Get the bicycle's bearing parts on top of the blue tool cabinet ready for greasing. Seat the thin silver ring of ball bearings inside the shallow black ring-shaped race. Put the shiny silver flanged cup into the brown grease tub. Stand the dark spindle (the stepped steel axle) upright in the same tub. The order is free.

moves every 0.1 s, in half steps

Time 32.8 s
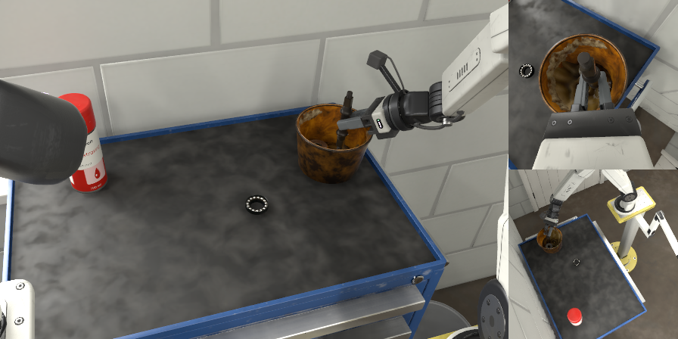C542 R544649444429555543552501585014

R500520500
R500514500
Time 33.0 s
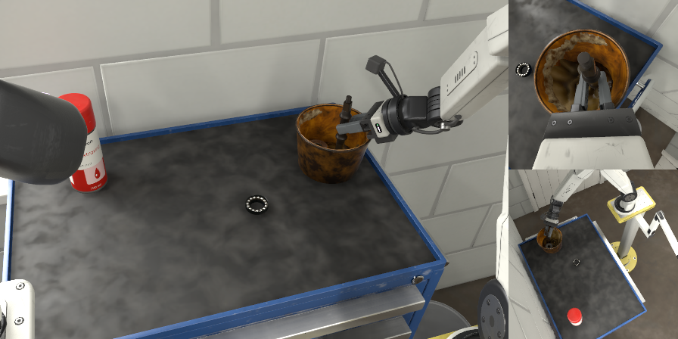C542 R544650444429555543552501585014

R500508500
hold
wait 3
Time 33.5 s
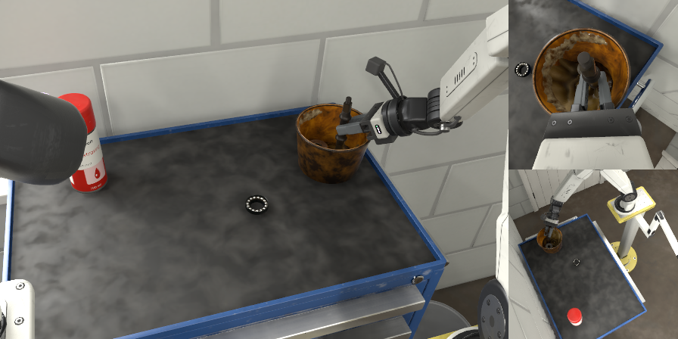C542 R544651444429555543552501585014

R500500500
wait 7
R500500500500500500534
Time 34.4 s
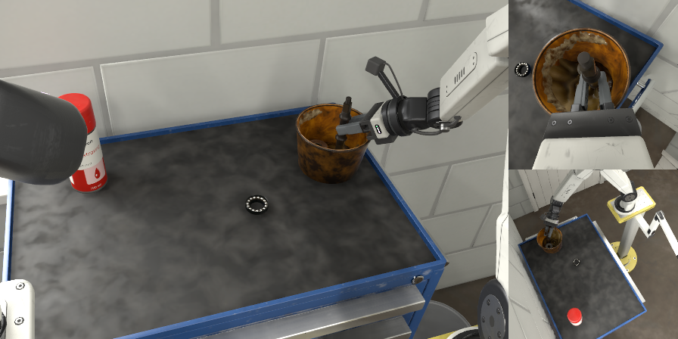C542 R544651444429555543552501585014

hold
hold
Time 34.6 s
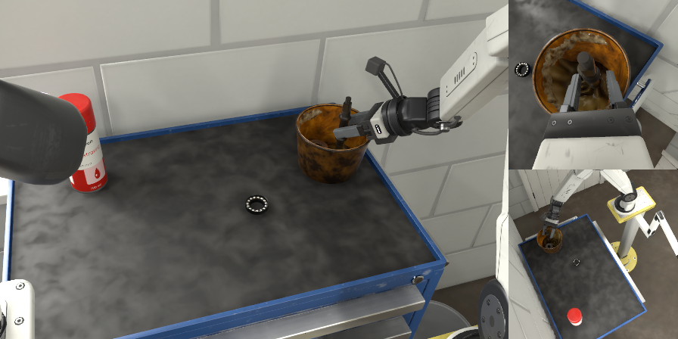C542 R544651444429555543552501585047

hold
R504498498
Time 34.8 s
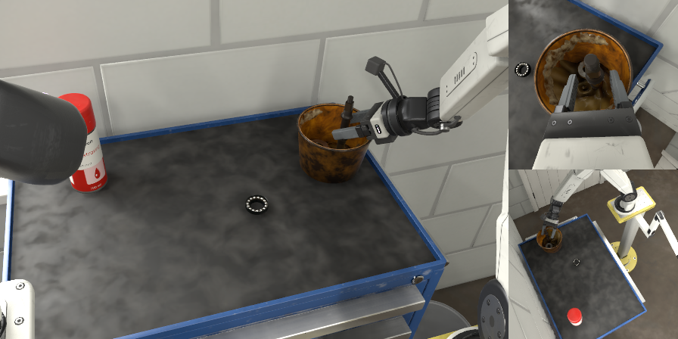C542 R544651444429555543552500585048

R516488489
R527476481
